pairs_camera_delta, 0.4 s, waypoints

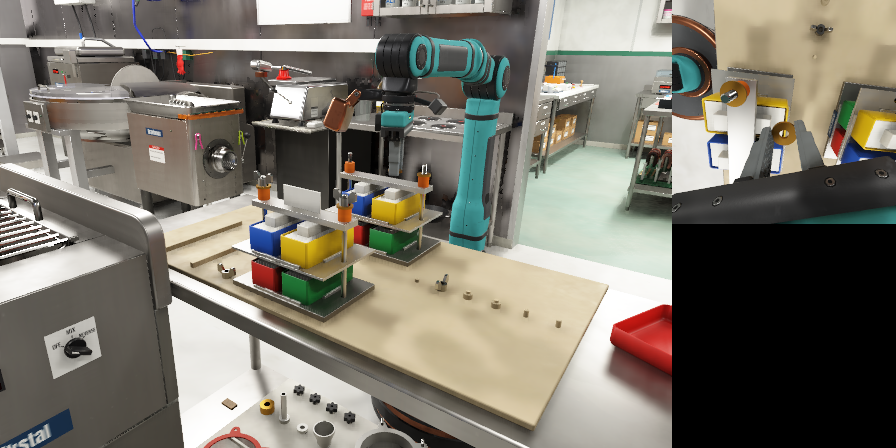R 126 -118 1029, 0 94 34, -30 32 -90, 27. Base. Camera 465, 1 -94 -34

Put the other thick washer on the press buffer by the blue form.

position x=-97 y=-87 z=+107 rotation rx=+0.4 ry=-0.1 rz=+0.3 grip=-10
